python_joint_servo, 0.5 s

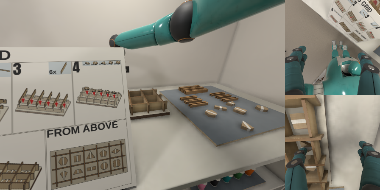R joints 78 50 -62 48 82 -83 48, 612 -355 48, 0 0 -100, 83 -56 0, 126, tips 0 -75 146, 12 74 147, -12 74 146. L joints 120 65 -53 107 -53 115 -8, 338 154 454, 0 0 -100, 0 -100 0, 126, tips 0 75 145, 12 -74 147, -12 -74 147. Torso joints 463. Base. Head -46 25. Camera 171 -66 264, 63 -65 -42, -72 -70 0
right.servo_j([1.361, 0.869, -1.079, 0.846, 1.427, -1.441, 0.829])
right.gripper.move(0.126)
right.move_thumb(0.000, -0.075, 0.146)
right.move_index(0.012, 0.074, 0.147)
right.move_middle(-0.012, 0.074, 0.146)
left.servo_j([2.094, 1.142, -0.921, 1.870, -0.931, 2.007, -0.146])
left.gripper.move(0.126)
left.move_thumb(0.000, 0.075, 0.145)
left.move_index(0.012, -0.074, 0.147)
left.move_middle(-0.012, -0.074, 0.147)
torso.move(0.463)
base.move(0.000, 0.000, 0.000)
head.move(-0.798, 0.438)

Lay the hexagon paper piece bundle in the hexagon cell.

right.servo_j([1.396, 0.948, -1.047, 0.961, 1.439, -1.526, 0.878])
right.move_thumb(0.000, -0.072, 0.145)
right.move_index(0.012, 0.070, 0.147)
right.move_middle(-0.012, 0.070, 0.146)
head.move(-0.797, 0.437)
